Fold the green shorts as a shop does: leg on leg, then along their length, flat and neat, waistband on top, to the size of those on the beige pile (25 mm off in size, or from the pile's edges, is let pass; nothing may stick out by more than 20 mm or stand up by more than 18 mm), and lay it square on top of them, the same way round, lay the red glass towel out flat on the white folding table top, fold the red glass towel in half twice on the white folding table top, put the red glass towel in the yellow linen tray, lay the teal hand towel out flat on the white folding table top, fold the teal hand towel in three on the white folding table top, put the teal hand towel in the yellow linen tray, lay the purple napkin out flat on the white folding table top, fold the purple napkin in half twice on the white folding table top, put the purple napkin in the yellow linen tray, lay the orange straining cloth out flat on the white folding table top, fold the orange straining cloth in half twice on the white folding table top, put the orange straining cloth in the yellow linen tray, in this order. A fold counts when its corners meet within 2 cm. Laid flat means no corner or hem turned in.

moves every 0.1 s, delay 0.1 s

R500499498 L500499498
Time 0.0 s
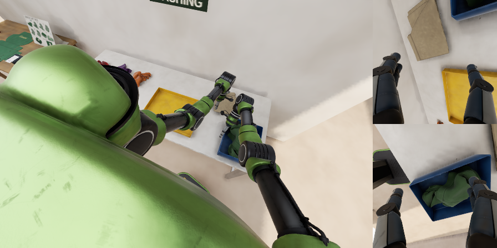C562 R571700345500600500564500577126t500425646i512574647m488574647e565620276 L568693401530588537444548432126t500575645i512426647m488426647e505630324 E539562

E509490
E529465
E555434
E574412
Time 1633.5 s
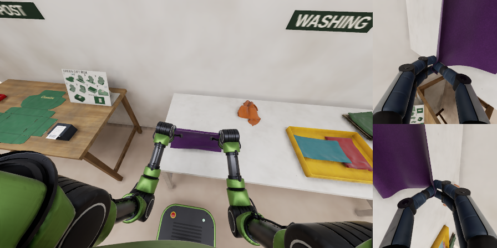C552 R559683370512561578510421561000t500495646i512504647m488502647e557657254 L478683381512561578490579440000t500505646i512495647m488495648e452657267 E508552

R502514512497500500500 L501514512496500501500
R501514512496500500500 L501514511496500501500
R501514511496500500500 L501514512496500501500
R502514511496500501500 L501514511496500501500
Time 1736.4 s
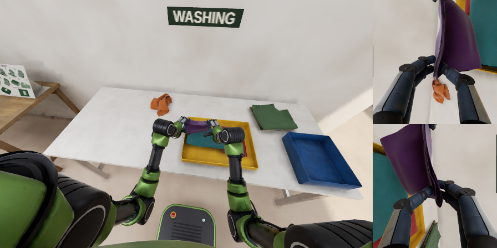C552 R533649372474534590505407537000t500491644i512509646m488509646e553654251 L499650377548535580495593463001t500511647i512494648m488492649e449654266 E508552

R503500510 L503500509
R504500513 L504500513
R504500515 L504500515
R505500516 L505500515
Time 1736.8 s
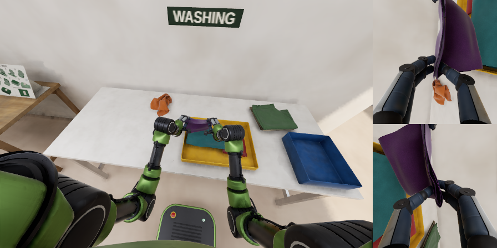C552 R534649375474534590505407537000t500491644i512509646m488509646e553654254 L500650381548535580495593463001t500511647i512494648m488492649e450654268 E508552

R505501516 L505500515500500500500
R505501516 L505501514
R505501516499500500500 L505501515
R505502516 L505502515
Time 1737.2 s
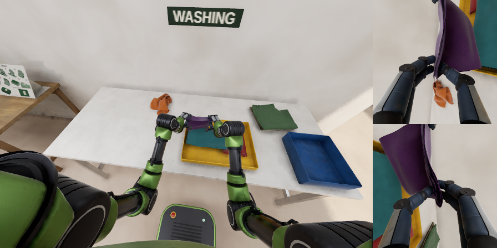C552 R535650381474534590505407537000t500491644i512509646m488509646e553653259 L501650386548535580495593462001t500511647i512494648m488492649e452653273 E508552

R505502516 L505502515
R505503515 L504502515
R505502515 L505502515
R505503515 L505502515499500500500
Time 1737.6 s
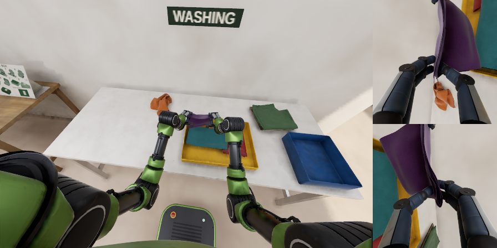C552 R537651387474535590505408538000t500491644i512509646m488509646e554651264 L503651392548535580495592462001t500511647i512494648m488492649e453651278 E508552

R505503516 L505502515
R505504515 L505502515
R505504515 L505504515
R506503514 L506504515
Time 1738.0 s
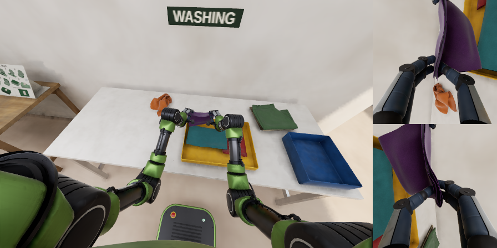C552 R539653393474535590505408538000t500491644i512509646m488509646e554650269 L505652397548536580495592461001t500511647i512494648m488492649e455650283 E508552

R506504514 L506504515
R506504514499501500500 L506503515
R505504514 L505503515
R505504513 L505504515
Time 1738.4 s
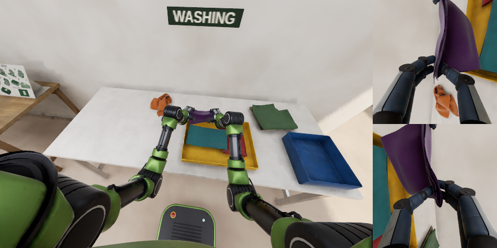C552 R541654398474536590506408538000t500491644i512509646m488509646e555648273 L507654403548536580495592461001t500511647i512494648m488492649e456648287 E508552

R505504513 L505504514
R506505513 L506505514499500500500
R505504513 L506505514
R505505512 L506506514
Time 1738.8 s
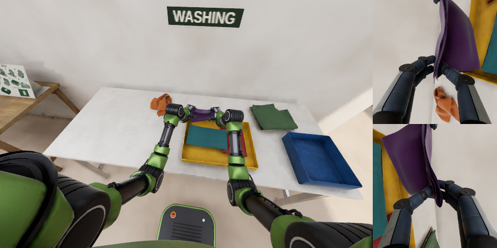C552 R543656403475536590506408539000t500491644i512509646m488509646e555646277 L509656409548537579495592461001t500511647i512494648m488492649e457646291 E508552

R505506511499500500500 L505506514
R506507512 L505506514
R505507511 L505508513
R504510510 L505509512
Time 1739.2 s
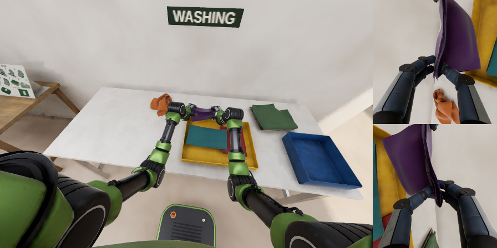C552 R545659408475537590506408539000t500491644i512509646m488509646e556644281 L511658414548537579495592461001t500511647i512494648m488492649e459643296 E508552

R503511508 L504512509499500500500
R503513505499500500500 L503513506
R501515500 L501515501
R500515496 L500515496
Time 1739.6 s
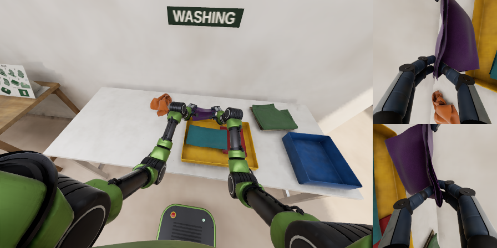C552 R546663411475537589506409540000t500491644i512509646m488509646e557643283 L513663417548538579495591460001t500511647i512494648m488492649e460642299 E508552

R499515492 L499514493
R498514490 L499514490
R498512488 L498512489
R498510486 L498510486
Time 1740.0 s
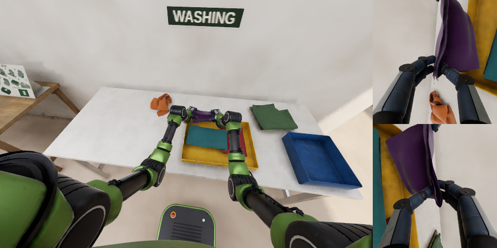C552 R546668409475538589506409540000t500491644i512509646m488509646e557644281 L512668415549538579495591460001t500511647i512494648m488492649e459643297 E508552

R498509484 L497508485
R498506483 L498506484
R497505483 L497506483
R497505483499500500500 L498505482499500500500
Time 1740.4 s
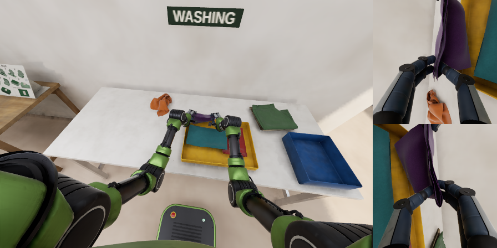C552 R545672404475538589506409540000t500491644i512509646m488509646e556647276 L512672410548538579495591460001t500511647i512494648m488492649e458645292 E508552

R497505483 L497505482
R497504483498500500500 L497503482498500500500
R498504483 L497504482498501501500
R498504484498500501500 L498504483498501501500
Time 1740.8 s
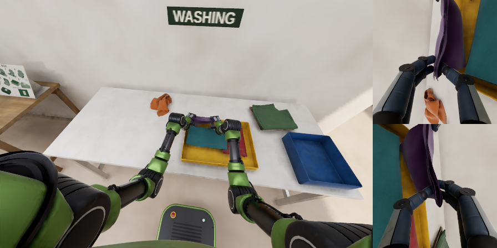C552 R544674398475539588506409542000t500491644i512509646m488509646e556649271 L511673404548539578495591458001t500511647i512494648m488492649e457648287 E508552

R498505484497500501500 L498506484497500501500
R498506484497500501500 L498507484497500500500
R498507485497500500500 L498507485497500500500
R498509486497500500500 L498508485497500500500
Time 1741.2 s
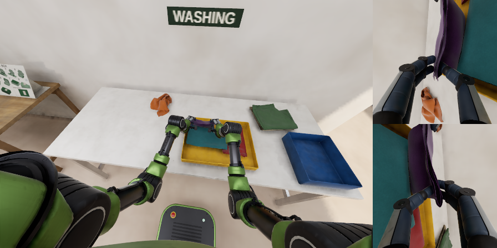C552 R544676393474542587507411545000t500491644i512509646m488509646e555650267 L510676399548542577494589455001t500511647i512494648m488492649e456649284 E508552

R498508488 L498507487497500500500
R498506491498500500500 L498506490
L499503494
R500501497
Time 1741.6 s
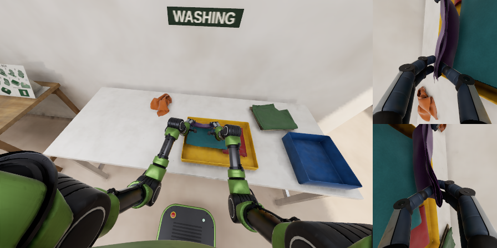C552 R543679389474544586507412547000t500491644i512509646m488509646e555651264 L510678395548544575494588452001t500511647i512494648m488493648e455650281 E508552

hold
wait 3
R499500498 L499501497499500501500
R499502496499500501500 L499503495
R499505494498500501500 L499505493498500501500
